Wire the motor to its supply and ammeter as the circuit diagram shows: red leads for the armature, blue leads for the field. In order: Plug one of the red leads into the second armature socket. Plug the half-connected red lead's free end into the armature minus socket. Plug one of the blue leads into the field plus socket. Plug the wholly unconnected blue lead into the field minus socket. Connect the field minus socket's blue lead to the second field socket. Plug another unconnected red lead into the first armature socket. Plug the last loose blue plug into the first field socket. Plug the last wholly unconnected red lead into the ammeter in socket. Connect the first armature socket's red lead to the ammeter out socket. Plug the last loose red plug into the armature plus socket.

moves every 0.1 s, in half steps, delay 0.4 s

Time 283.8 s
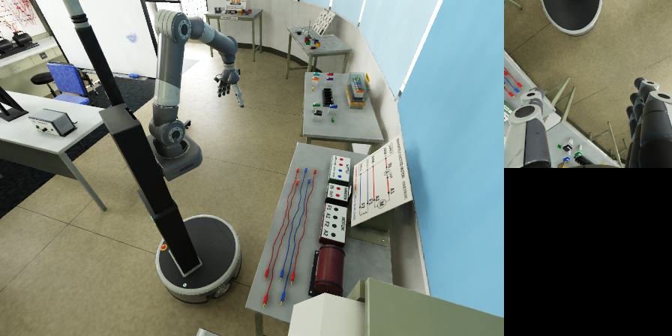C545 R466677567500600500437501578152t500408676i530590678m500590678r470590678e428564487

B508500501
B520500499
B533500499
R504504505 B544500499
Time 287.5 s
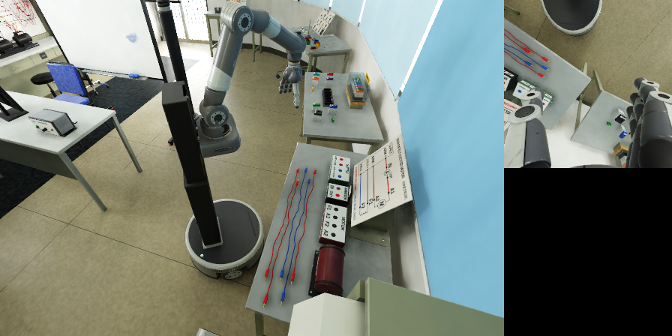C545 R553677565500600500475500597152t500408676i530590678m500590678r470590678e485564509

R500546500e502542501
R500538500e498540499
R501524498e495536497
hold
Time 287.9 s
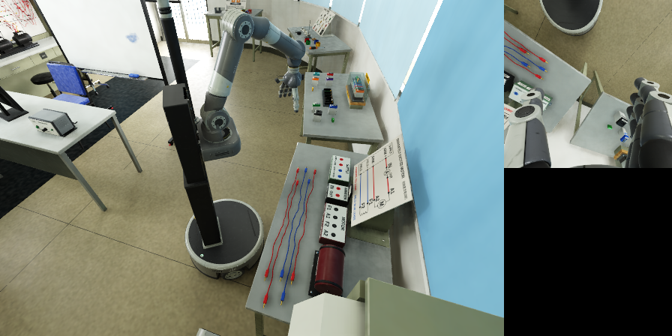C545 R553685565500600500475500597152t500408676i530590678m500590678r470590678e485572509

hold
hold
hold
hold
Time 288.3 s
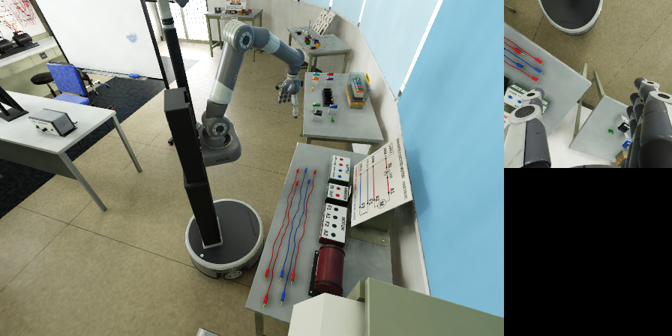C545 R553694565500600500475500597152t500408676i530590678m500590678r470590678e485581509

R498500499i500501499r500501499
Ri500509496r500509496
R499500502i500517491r500517491
Ri500526485r500526485
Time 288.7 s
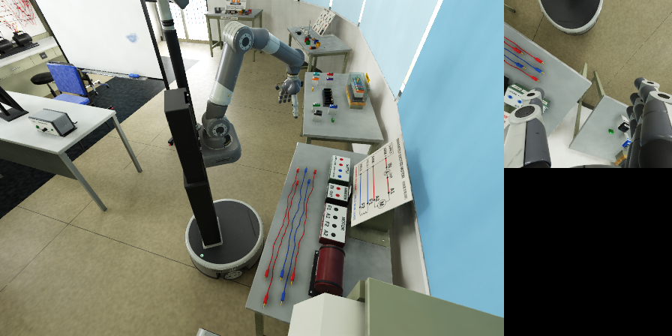C545 R553693565500600500475500597152t500408676i530590678m500590678r470590678e485581509

Ri500521487r500521487
Ri500515490r500515490
Ri500510492r500510492
hold
hold
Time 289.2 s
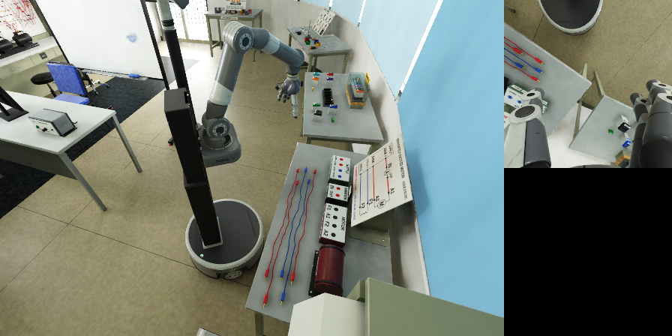C545 R553693566500600500475500597152t500407676i530611667m500590678r470611667e485581509

R513510475503496495500t500507500m500494500
R528522451506490489500t500512500m500488500
R538532432508488489500t500511500m500489500
R545538422507488490500t500509499m500490499
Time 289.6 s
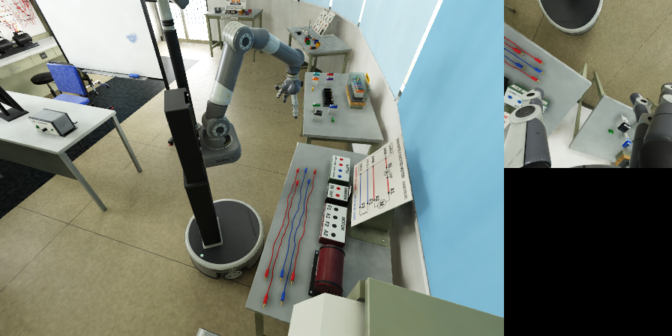C545 R553693566500600500475500597152t500407676i530624658m500590678r470624658e485581509

R547542419506490489500t500507499m500489499
R545546422506492489500t500507500m500489500
R542554427505492491500t500507500m500488500
R542562432505492491500t500507500m500487500
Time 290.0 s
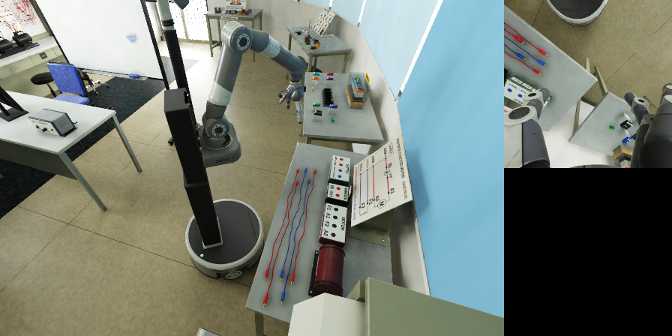C545 R560699554507600504468498595136t500419676i530625657m500578679r470625657e484580505

R543568435506492492500t500507500m500488500
R540572435506492492500t500508499m500488500
R538574436505494491500t500508500m500488499
R533574441505494491500t500509500m500488494
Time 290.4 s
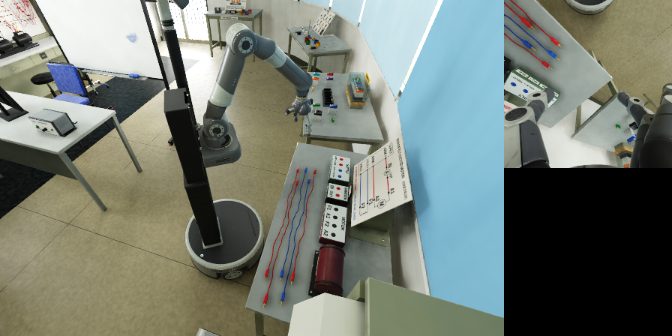C545 R570710538513599509461497592113t500427676i530625657m500564678r470625657e488581500

R531576441504494493500t500510500m500488488
R528580442505494494500t500510500m500487484
R527584444506492492500t500510499m500489488
R527584444506492492500t500509499m500491494
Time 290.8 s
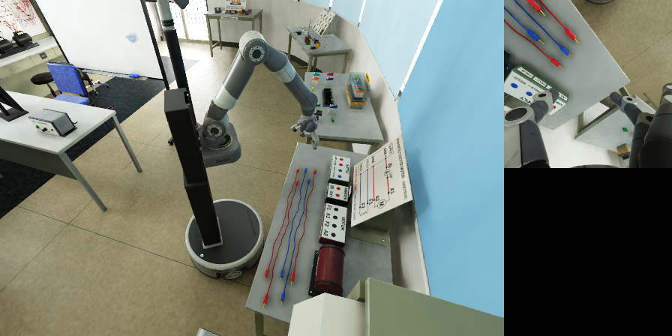C545 R579727523517597514456495590090t500436676i530625657m500548677r470625657e500587494

R527582449506492492500t500511492m500498498
R524578458505494494500t500512488m500497500
R517564473503496495500t500513484m500498500
R510548485t500512488
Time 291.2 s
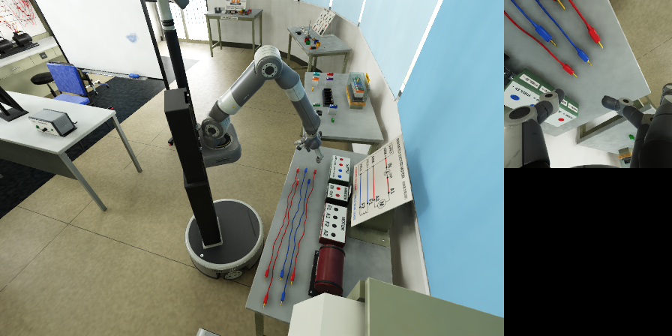C545 R585745511521596519451494587062t500447676i530625657m500532661r470625657e514597482

R504526493501500498500t500509493
R502510496t500501502m500497499
R501502498t500499504i500495504m500490496r500495504
Rt500499500i500499500m500501500r500499500
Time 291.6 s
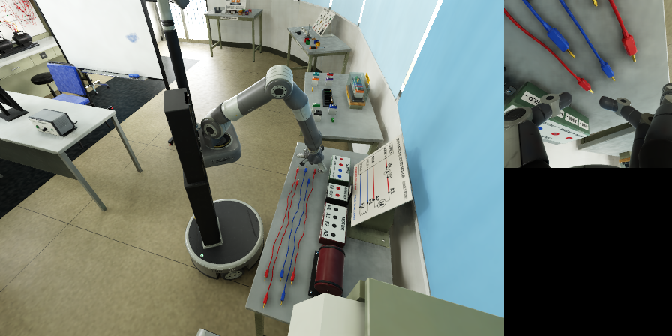C545 R590760503523595523447493584043t500463662i530625657m500529660r470625657e525610469

Ri500501499m500503501r500501499
R501500503t500504498m500504502
Rt500503499m500502501
R500500500
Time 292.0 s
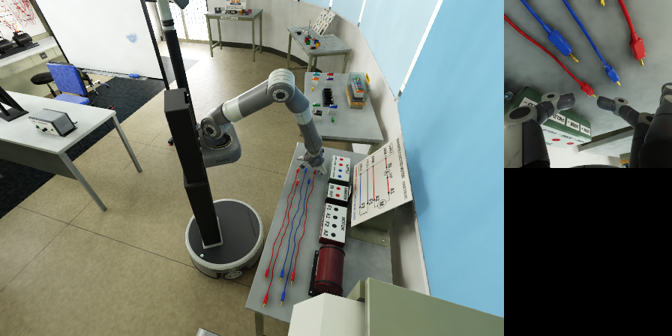C545 R590763502524594523447493584033t500466660i530622659m500523658r470622659e526613467

hold
hold
hold
hold
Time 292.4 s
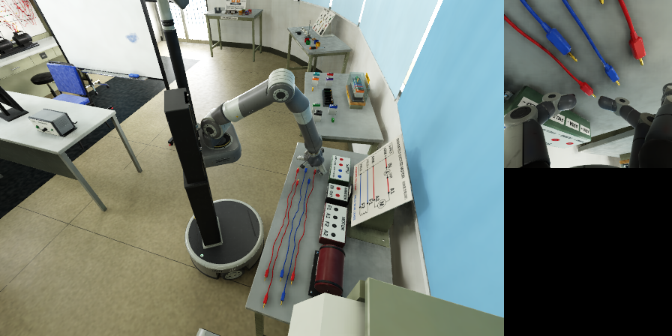C545 R590763502524594523447493584035t500469658i530625657m500527660r470625657e527613467

R499500497
hold
R500498500
hold
R501506503
R500520504
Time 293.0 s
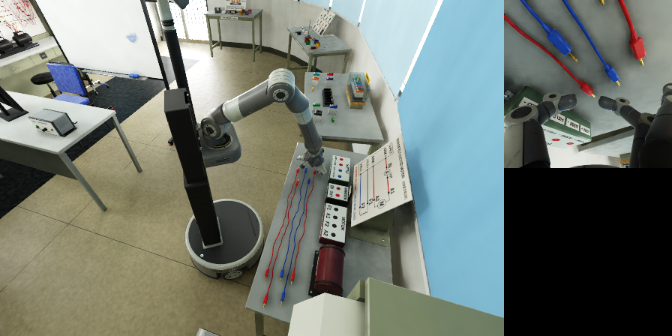C545 R590763502524594523447493584035t500469658i530625657m500528660r470625657e527613467

R500526504
R502524501
R501520498
R501516498
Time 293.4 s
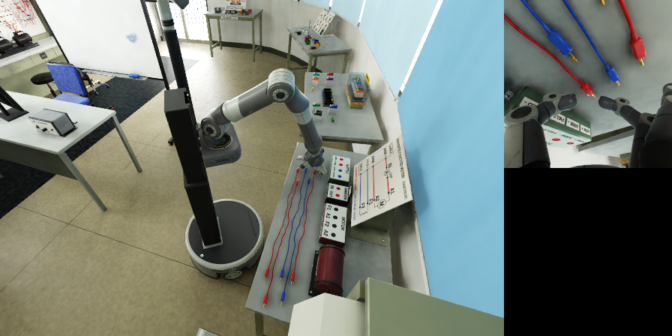C545 R590763502524594523447493584035t500469658i530625657m500528660r470625657e527613467

R499510502
hold
hold
R498506504t500504501m500495500
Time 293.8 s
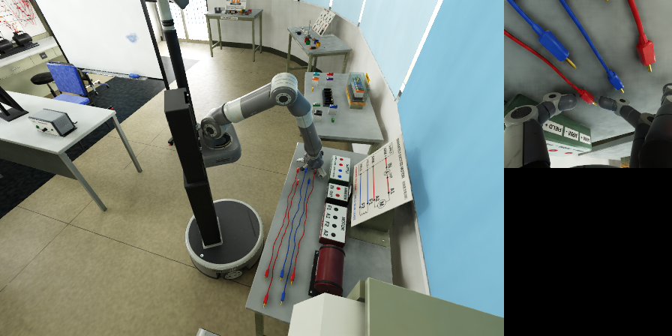C545 R591769502524594523447493584035t500469658i530625657m500528660r470625657e530617467

hold
R498506504m500495500
Rt500503501m500495500
Rm500495500
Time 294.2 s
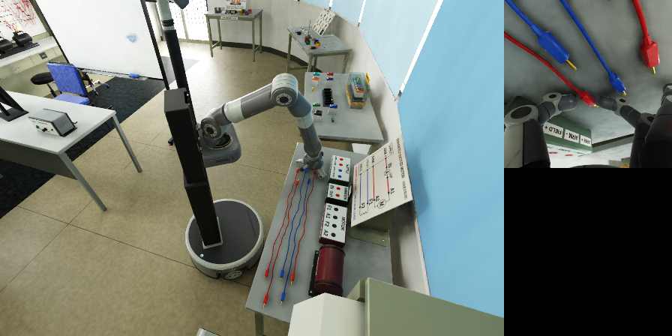C545 R591769502524594522447494584034t500470657i530625657m500528660r470625657e530618468

Rt500503501m500495500
Rt500503501m500495500
Rt500504501m500495500
Rm500495500
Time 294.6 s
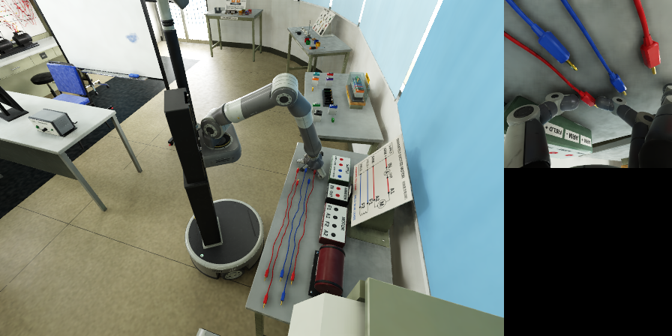C545 R591769502524594522447494584025t500474657i530625657m500522660r470625657e530618468

Rt500504501m500495500
Rt500501499i500499501m500496498r500499501
Rt500506497i500495505m500489493r500495505
R498504504t500510494i500493506m500482488r500493506
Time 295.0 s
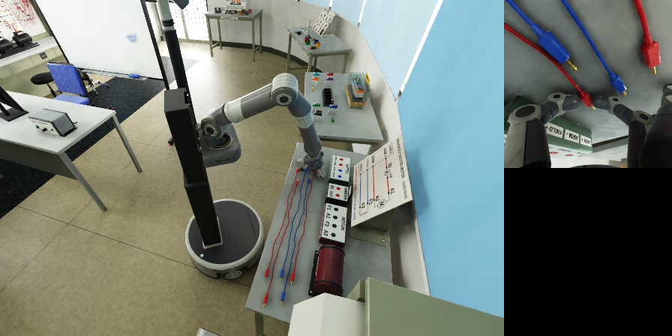C545 R591769502524594522447494584016t500477657i530625657m500516660r470625657e530618468

R497496501t500512494i500493506m500481488r500493506
R498488499t500513494i500492506m500480488r500492506
R498482499t500510496i500492506m500485492r500492506
R500478500t500506498i500492506m500490495r500492506
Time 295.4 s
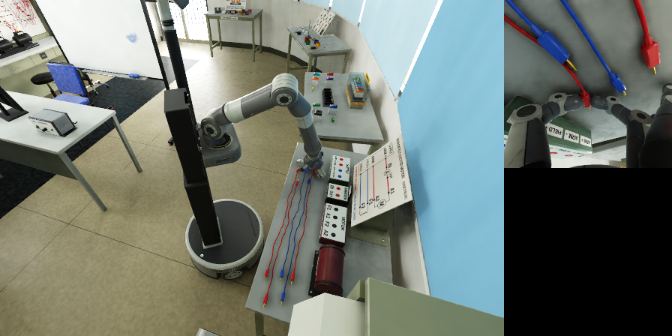C545 R591770502524594522447494584010t500479657i530624658m500512659r470624658e530618468

R502472501t500505499i500492505m500491496r500492505
R500478500i500492505r500492505
R500490500t500505498i500492505r500493504
Ri500492504r500493504
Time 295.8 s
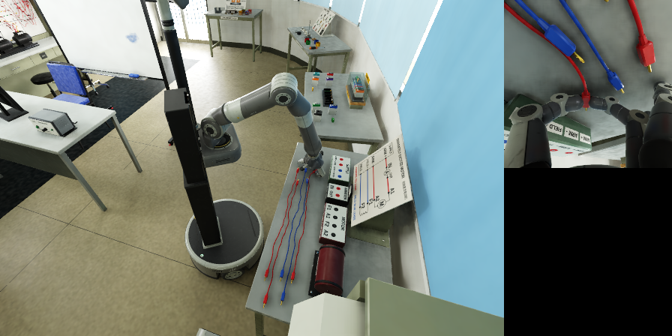C545 R590768502524594523447493584007t500481656i530614665m500511659r470614666e529617467

hold
hold
Ri500495502r500497501
hold
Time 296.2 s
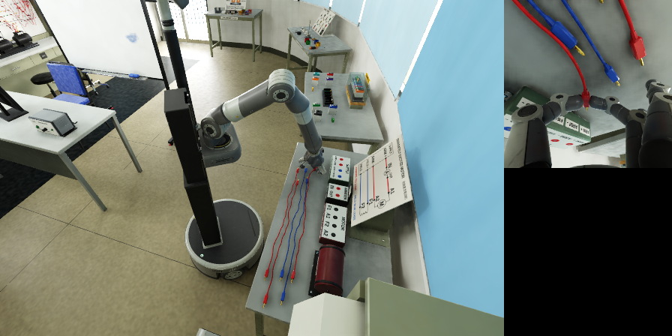C545 R590763502524594523447493584008t500480657i530605672m500511660r470605672e527614467

R501500503
Rr500497501
hold
hold
R499478488499498502500
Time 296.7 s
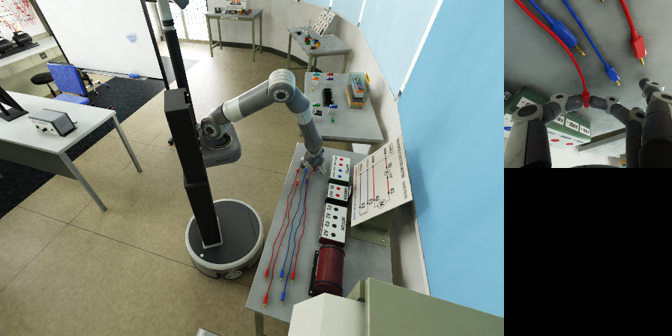C545 R591763503524594523447493584008t500480657i530596676m500511660r470598675e527614467

R499458472495496504500
R500454457490490511500t500506497m500489494e480468517
R500460448484482519500e490478528
R501468446479480523500t500507497m500487493
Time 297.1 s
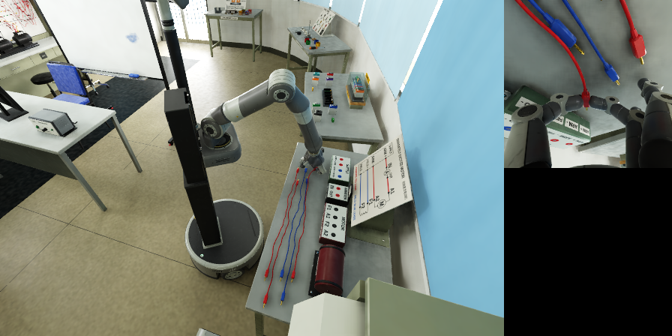C545 R591763503524594523447493584008t500480657i530595676m500511660r470595676e527614468

R498474443475480521500t500509496m500485491
R499476441474478520500t500510495m500483490
R500478435474478520500t500511494m500482488
R499480429474480520500t500512493m500480486
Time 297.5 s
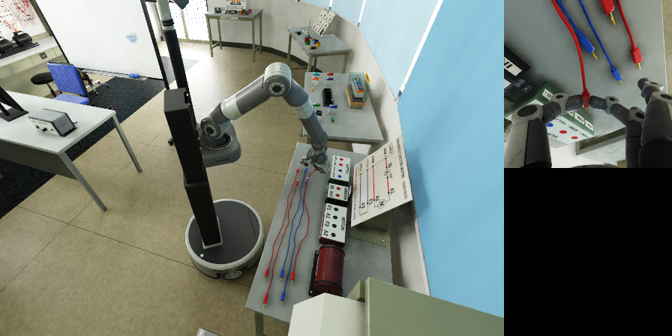C545 R590754494515597518440495580008t500480657i530595676m500511660r470595676e523608470

R496480426473480517500
R495482423471478517500t500514493m500478486
R497484424472476515500
R497486424470478514500
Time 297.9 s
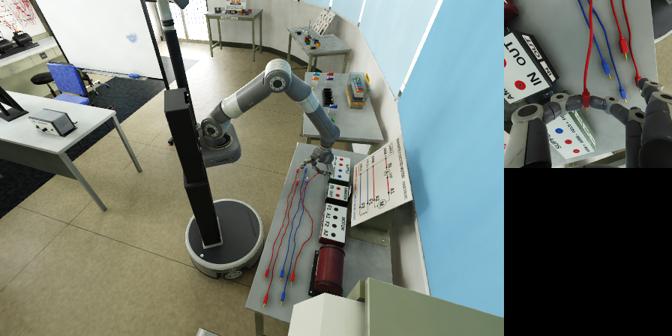C545 R590749480498600501428498570007t500481657i530595676m500511660r470595676e524607476

R498486422468478513500
R498486422469476511500
R498486422470476509500
R495486423470478509500
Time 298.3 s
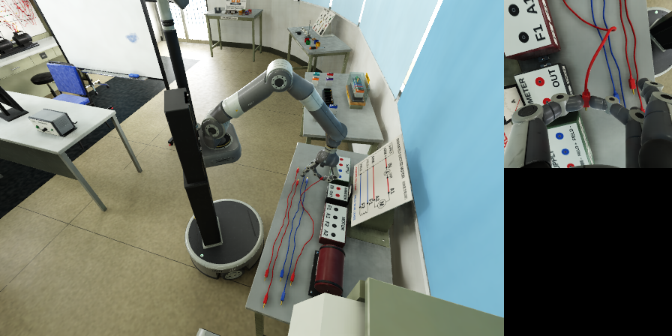C545 R589744463488597480418502557006t500481657i530595676m500511660r470595676e526609480

R495488423469478508500
R495490423469476507500
R492490424469476507500
R495492423469476504500
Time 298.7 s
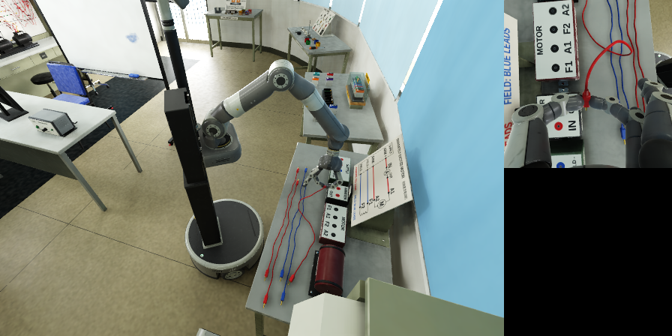C545 R588741445486589457409505541006t500481657i530595676m500511660r470595676e528610484

R500494426469474504500
R501496428470474502500
R498498431469476499500
R499502436469476499500
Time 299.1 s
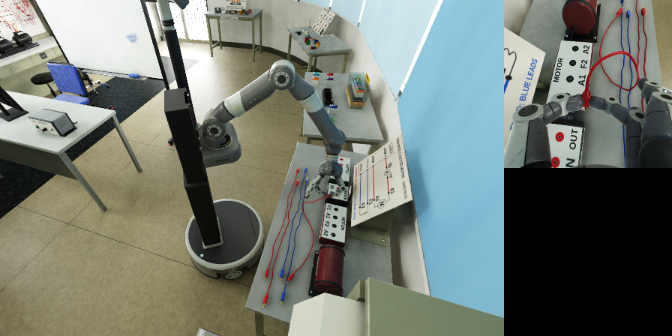C545 R587738428490577437403507523006t500482657i530595676m500511660r470595676e529612489

R500506444469474499500
R498508447471476499500
R496512451474476498500
R498520447474478498500
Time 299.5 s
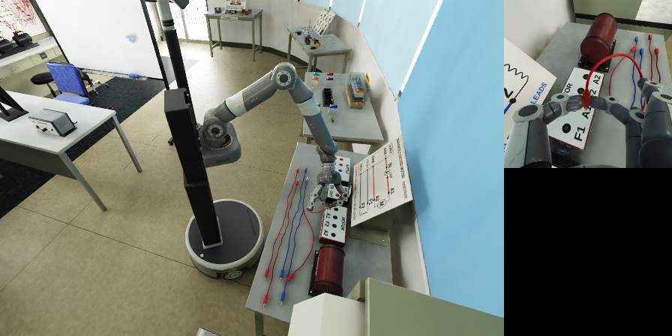C545 R587737411503561421400508503006t500482657i530595676m500511660r470595676e533616495

R501530446477482497500
R504536457488488498500
R502536470496494500500
R500524482498498499500
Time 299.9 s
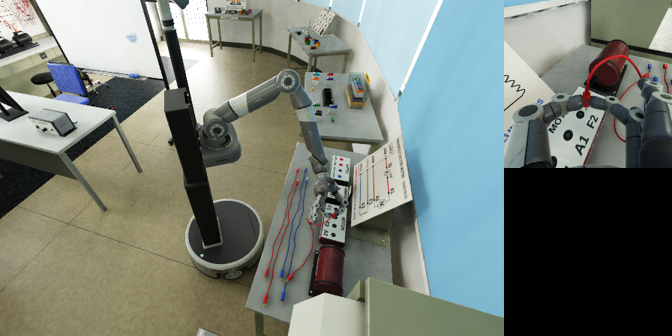C545 R587738399518543412402507483006t500482657i530595676m500511660r470595676e539628504

R501512494t500512494m500479487r500499501
Rt500509496i500497501m500484491r500497501
R498500499t500506498m500489495
R499500497i500499501r500499500
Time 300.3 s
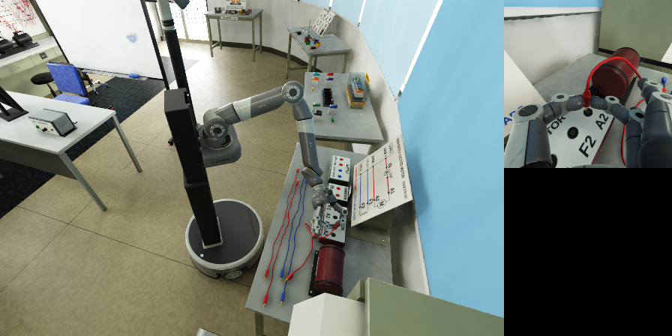C545 R588744389526533409404506474006t500482657i530595676m500511660r470595676e544642504

Rm500488494
Ri500501500
hold
hold
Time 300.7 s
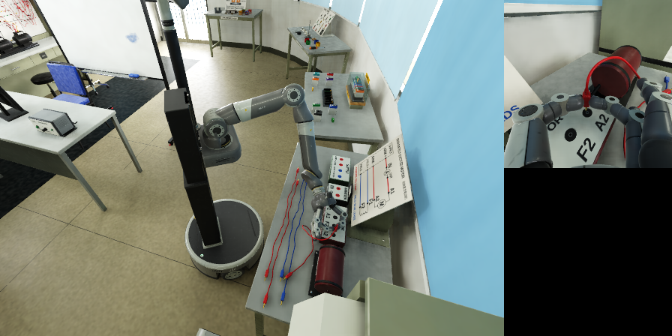C545 R588746388527533409404506474007t500481657i530593677m500511660r470593677e545643503

hold
hold
hold
hold
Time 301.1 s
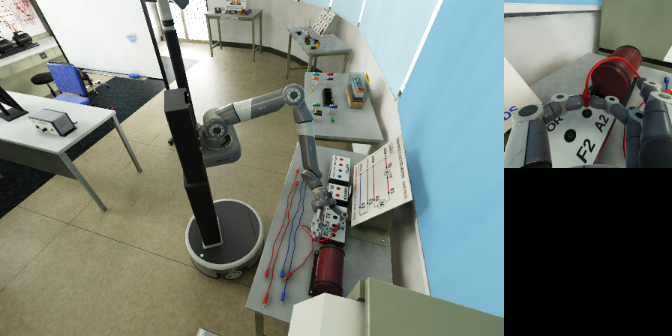C545 R588746388527533409404506474007t500481658i530594677m500511660r470593677e545643503

hold
hold
hold
hold
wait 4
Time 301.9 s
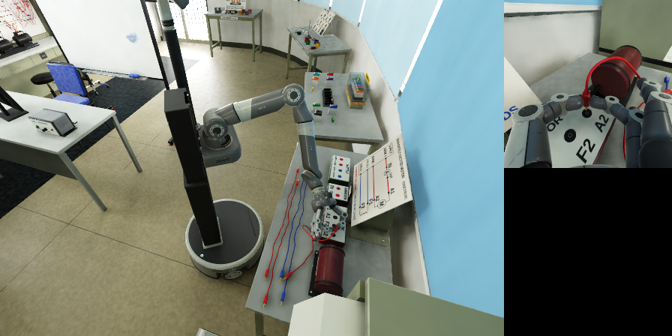C545 R588746388527533410404506474007t500481658i530594677m500511660r470593677e545643503

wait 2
R500506500
R500512500
R498516499
R498516499
R500514500
R500510500
R500508500
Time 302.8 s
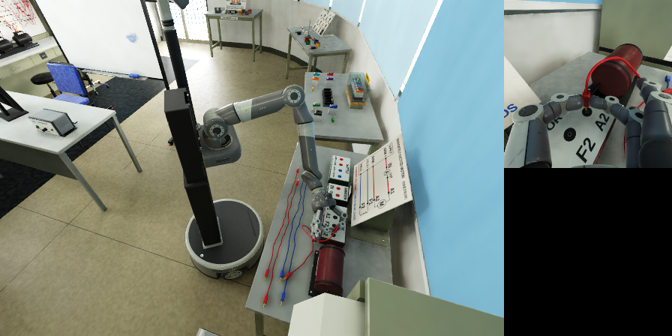C545 R588748388527533410404506474007t500481658i530594677m500511660r470593677e545645503

R500508500
Rt500508497i500501499m500487493r500502500
Rt500509496m500485492
R501504498t500510495m500483490
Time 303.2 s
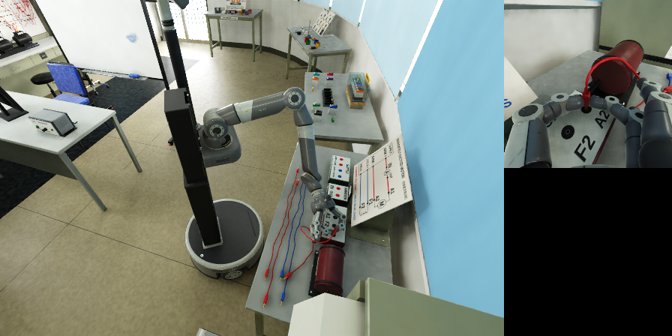C545 R588751388527533409404506474007t500481658i530594677m500511660r470593677e546647503

Rt500512494m500480488
R500502500t500513493m500478486
R500502500t500514492m500477485
R500508500
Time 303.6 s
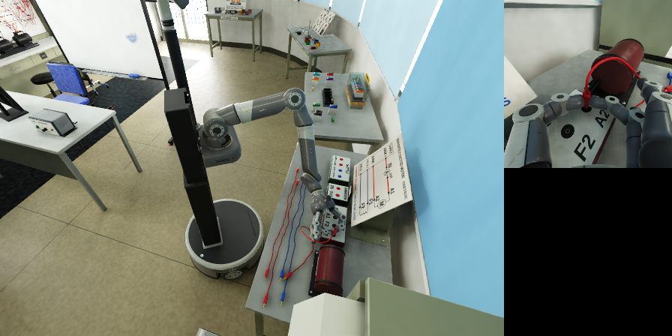C545 R588751388527533409404506474007t500481658i530594676m500511660r470595676e546648503

R500514500
R500518500
R500522500
R500524500
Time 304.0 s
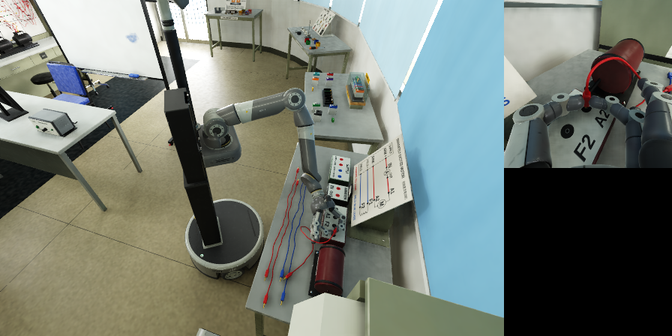C545 R588752388527533409404506474006t500482657i530595676m500512660r470595677e546648503

R499526497
R499520497
R499522497
hold
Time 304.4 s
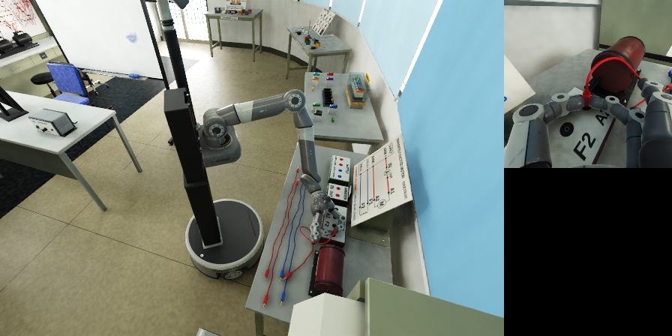C545 R588754388527532409404507474006t500482657i530595676m500512660r470595677e547650502

hold
R501516498
R501508498
R501502498
R501498498
R501498498
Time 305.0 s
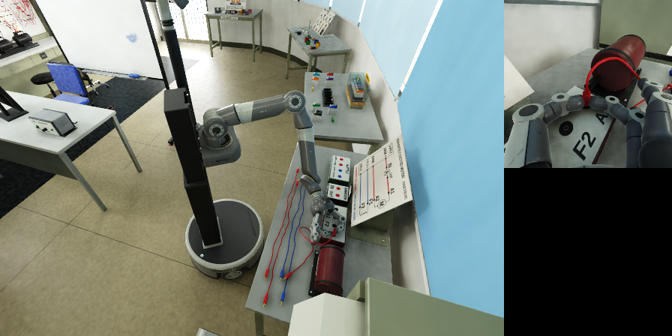C545 R588754388527532409404507474006t500482657i530595676m500512660r470595677e547651502

R501498498
hold
hold
R501500498t500512494i500503499m500479487r500503498
